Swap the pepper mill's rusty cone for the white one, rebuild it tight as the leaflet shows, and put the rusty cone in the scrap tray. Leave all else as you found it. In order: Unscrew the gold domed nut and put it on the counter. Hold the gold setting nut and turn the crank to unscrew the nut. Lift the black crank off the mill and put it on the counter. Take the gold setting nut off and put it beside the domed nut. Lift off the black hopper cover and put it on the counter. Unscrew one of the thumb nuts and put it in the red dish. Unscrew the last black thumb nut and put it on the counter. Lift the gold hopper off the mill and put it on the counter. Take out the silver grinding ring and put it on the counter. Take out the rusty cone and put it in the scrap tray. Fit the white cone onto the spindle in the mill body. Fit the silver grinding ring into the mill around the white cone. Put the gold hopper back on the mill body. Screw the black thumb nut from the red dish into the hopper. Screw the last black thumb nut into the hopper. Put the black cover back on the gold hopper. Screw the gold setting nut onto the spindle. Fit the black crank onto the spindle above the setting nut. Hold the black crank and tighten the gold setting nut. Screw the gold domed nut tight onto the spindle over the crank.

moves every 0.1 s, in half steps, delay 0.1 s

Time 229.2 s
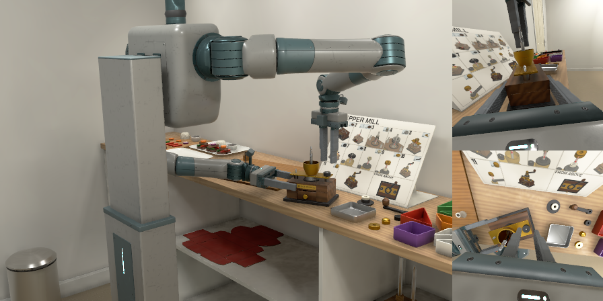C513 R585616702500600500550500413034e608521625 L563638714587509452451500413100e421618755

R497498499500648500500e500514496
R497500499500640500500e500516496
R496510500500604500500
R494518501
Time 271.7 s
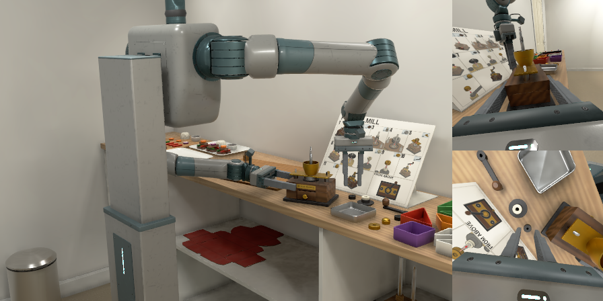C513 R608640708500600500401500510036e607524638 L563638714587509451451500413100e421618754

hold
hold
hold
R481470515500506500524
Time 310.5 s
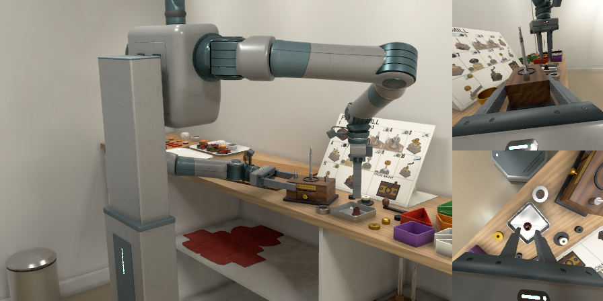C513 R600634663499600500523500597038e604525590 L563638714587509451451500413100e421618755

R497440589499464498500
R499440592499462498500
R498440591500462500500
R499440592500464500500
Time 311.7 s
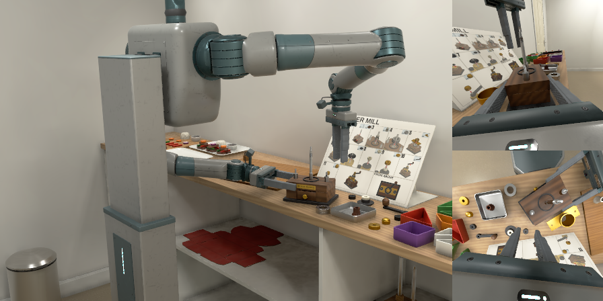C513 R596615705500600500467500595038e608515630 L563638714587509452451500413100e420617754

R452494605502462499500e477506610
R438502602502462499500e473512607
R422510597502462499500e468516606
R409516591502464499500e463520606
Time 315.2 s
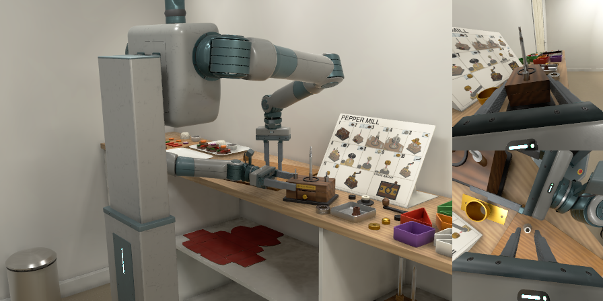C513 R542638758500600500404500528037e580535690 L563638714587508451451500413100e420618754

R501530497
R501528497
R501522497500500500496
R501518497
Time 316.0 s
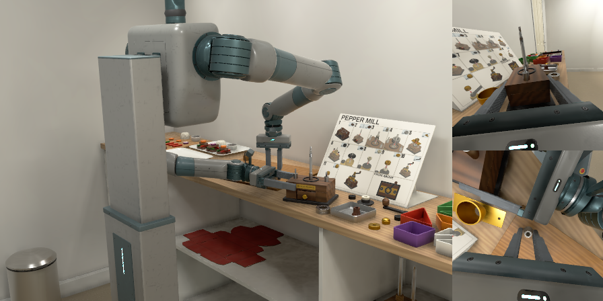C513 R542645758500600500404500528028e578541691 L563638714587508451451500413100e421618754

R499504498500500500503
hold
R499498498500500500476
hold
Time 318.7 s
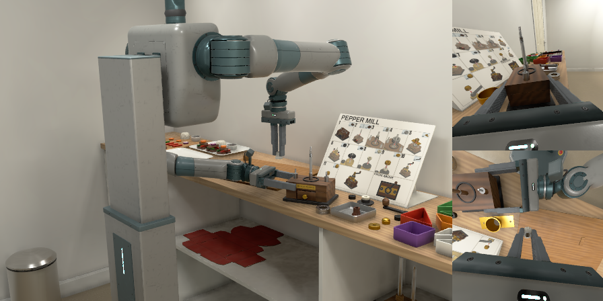C513 R547620756500600500427500568020e585523686 L563638714587508451451500413100e420618754

R524440449500544500500e533456454
R524440449498544501500e530456455
R524442449498544501500e529456454
R524442452498544501500
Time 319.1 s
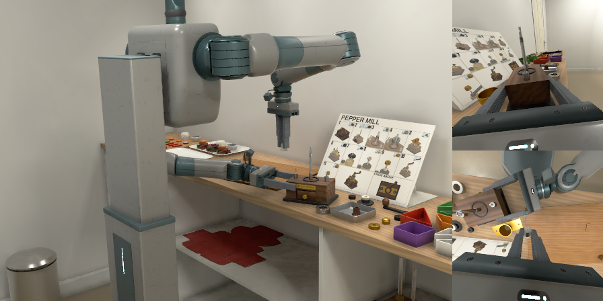C513 R551611749500600501445500583020e590517679 L563638714587508451451500413100e420618755

R524442452498542501500
R524444452500542500500
R525446451500542500500
R526460449500544500500
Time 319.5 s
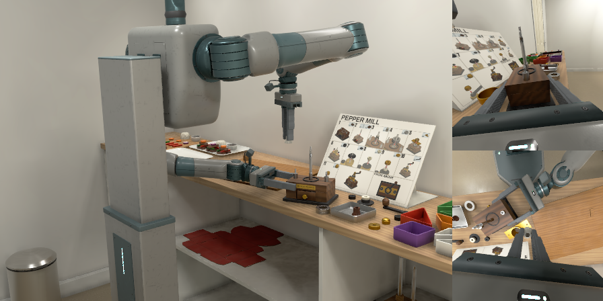C513 R555602742500600500466500594020e595510671 L563638714587508451451500413100e420618755

R525474447498544501500
R522488442498544501500
R522494442498544501500e522488449
R521494440500542500500
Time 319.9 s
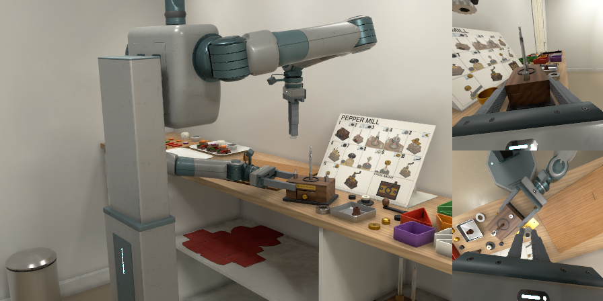C513 R559597734500600500489500599020e598507663 L563638714587508451451500413100e420618755

R522494442500542500500
R521494440500542500500
R523494439500544500500
R523492439498544501500
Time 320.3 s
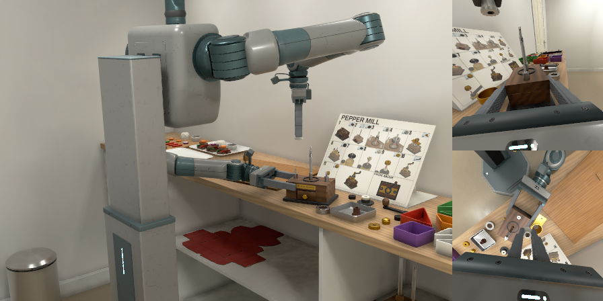C513 R562596725500600501512500599020e602505654 L563638714587508451451500413100e420618755

R524492441498544501500
R522492442498544501500
R521494444499540498500
R518498458499530498500e509494458
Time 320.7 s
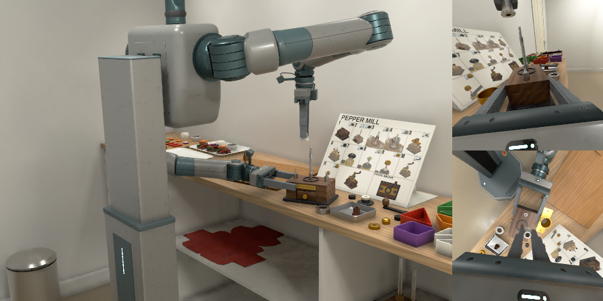C513 R566595716499600500536500593020e604504644 L563638714587508451451500413100e420618755

R512504473e505498476
R510510485e504502486
R508514491
R507514492
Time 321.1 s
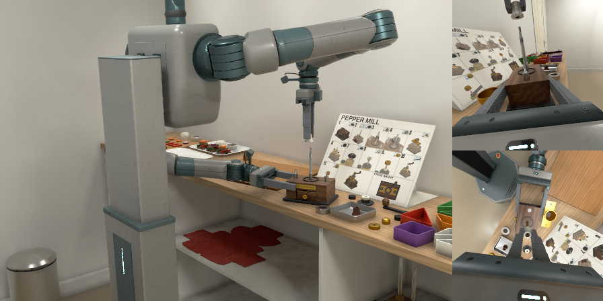C513 R569596711500600500547500588020e605503638 L563638714587508451451500413100e420618755

R508514493
hold
hold
hold
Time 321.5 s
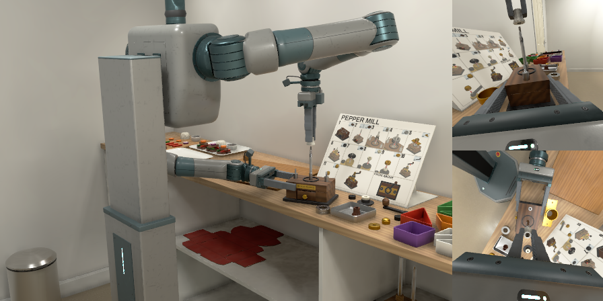C513 R570598710500600500548500588020e606505637 L563638714587508451451500413100e420618754

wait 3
R497498499
hold
hold
R497500499
R498502501
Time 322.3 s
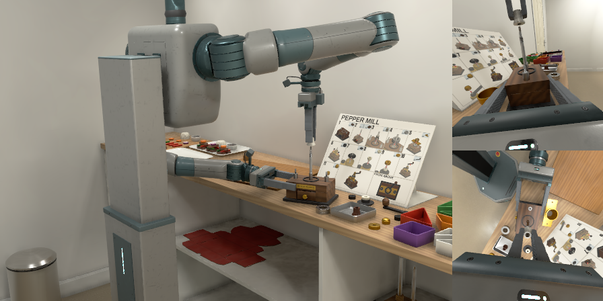C513 R570598710500600500548500588020e606505637 L563638714587508451451500413100e420618755

R498504501500498500500
R498506501
R498508501
R498512501
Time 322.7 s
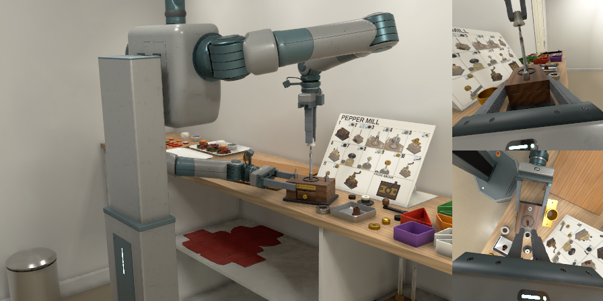C513 R570599710500600500547500588020e606505638 L563638714587508451451500413100e420618754

R500514500
R499516498
R499516498
R499516498
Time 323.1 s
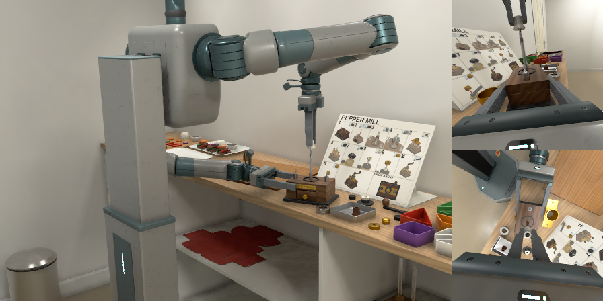C513 R570601710500600500547500588020e606507638 L563638714587508451451500413100e420618754

R497516499
R496514498
R496510498
hold
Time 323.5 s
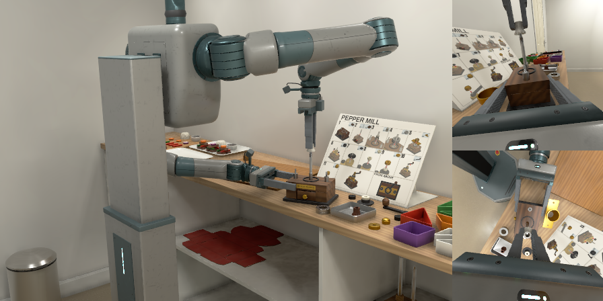C513 R570604710500600500547500588020e606509639 L563638714587508451451500413100e420618754

hold
hold
R497502499
R498504501
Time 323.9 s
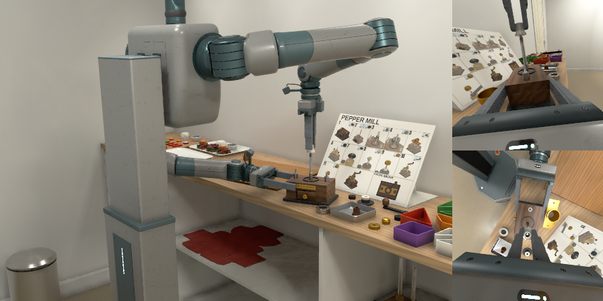C513 R570605710500600500547500588020e606509639 L563638714587508451451500413100e420618755

R498506501
R498508501
R497508499
R497508499
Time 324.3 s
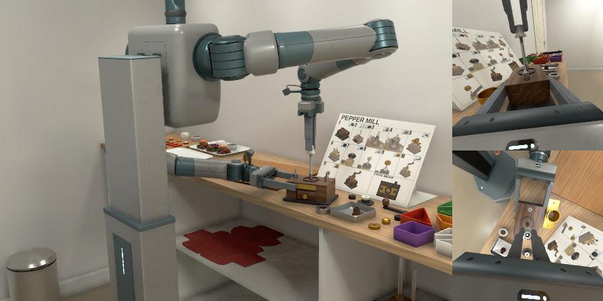C513 R570606710500600500547500588020e606510639 L563638714587508451451500413100e420618754

R497508499
R497508499
hold
hold
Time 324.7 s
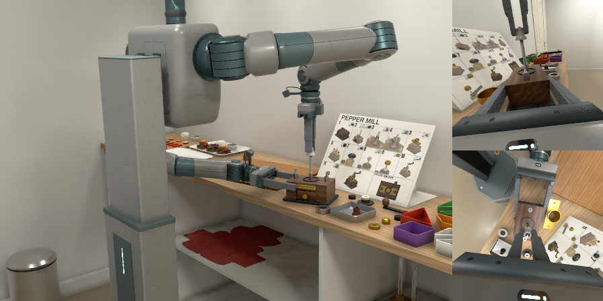C513 R570608710500600500547500588020e606511639 L563638714587508451451500413100e420618754

hold
R499498498
hold
hold
R499502498
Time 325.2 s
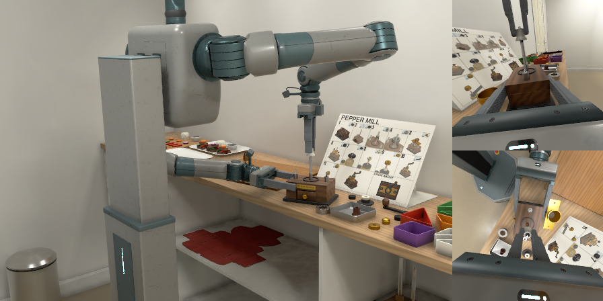C513 R570608710500600500547500588020e606511639 L563638714587508452452500413100e420618754

R497506499
R497508499
R497508499
R497508499
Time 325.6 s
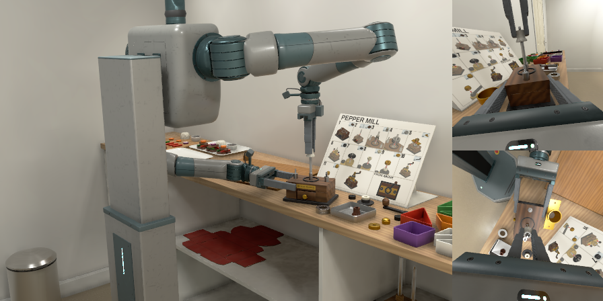C513 R570609710500600500547500588020e606512639 L563638714587508451451500413100e420618754

R497508499
R500508500
R500508500
R499514498
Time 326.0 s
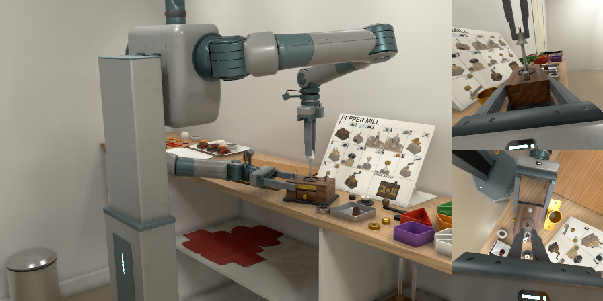C513 R570610710500600500547500588020e606513640 L563638714587508451451500413100e420618754

R499520498
R499524498
R499526498e500514504
R499528498e500514504
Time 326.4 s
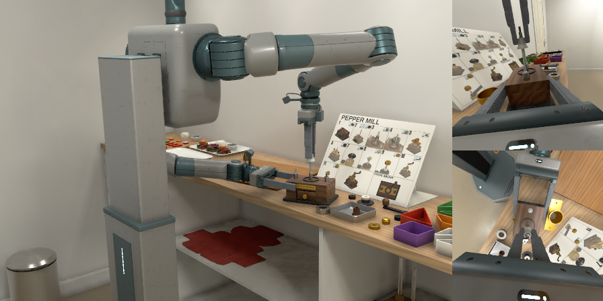C513 R570614710500600500547500588020e606515640 L563638714587508451451500413100e420618754

R497530499e499516507
R497530499
R497530499
R497528499
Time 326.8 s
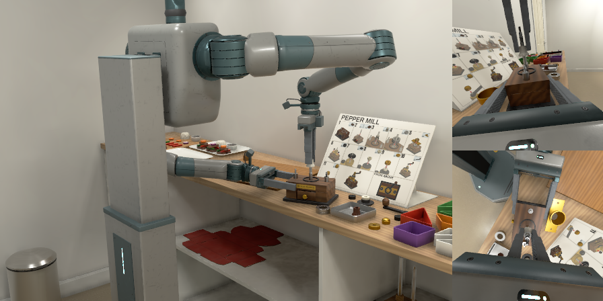C513 R570619710500600500547500588020e606517641 L563638714587508451451500413100e420618754

R497528499
R499522498
R500514500
R499510498
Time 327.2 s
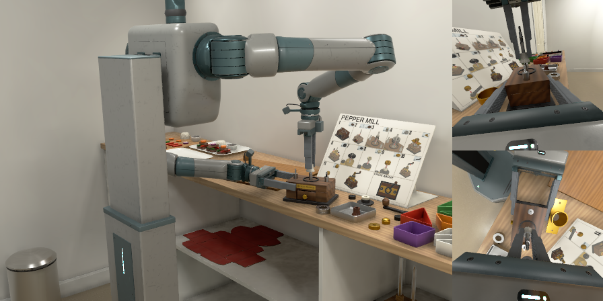C513 R570623710500600500547500588020e606520642 L563638714587508451451500413100e420618754

R497508499
R497508499
R497506499
R497506499
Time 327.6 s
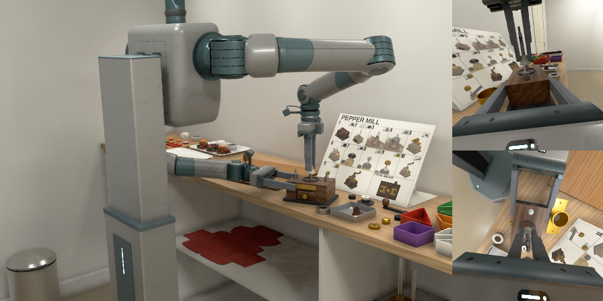C513 R570624710500600500547500588020e606522642 L563638714587508451451500413100e420618754

R497506499
hold
hold
hold
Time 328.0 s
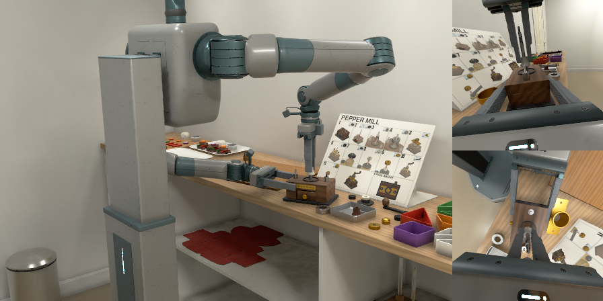C513 R570625710500600500547500588020e606522642 L563638714587508451451500413100e420618754

R498502497
R498504497
R498510497
R499512498
R499514498
